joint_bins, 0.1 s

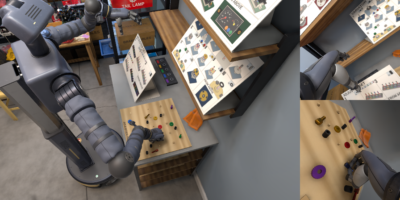R joints 15 78 -68 114 -4 -44 78, 371 -409 7, 1 -24 -97, 100 7 0, 0, tips 18 36 106, 19 54 107, 7 43 71, -9 40 63, -21 39 56. L joints 73 25 -41 125 42 -100 47, 511 45 491, 38 -15 -91, -85 34 -41, 96, tips 15 12 123, 21 -106 124, 4 -106 125, -13 -107 122, -28 -104 102. Torso joints 789. Base. Camera 74 -769 1082, 33 48 -81, 82 -57 -1

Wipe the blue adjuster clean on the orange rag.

128 129 128 129 129 128 128 0 128 128 128 128 128 128 128 128 128 128 128 127 128 128 127 128 128 128 128 128 128 128 255 128 128 128 128 128 128 128 128 128 128 128 128 128 128 128 128 128 128 128
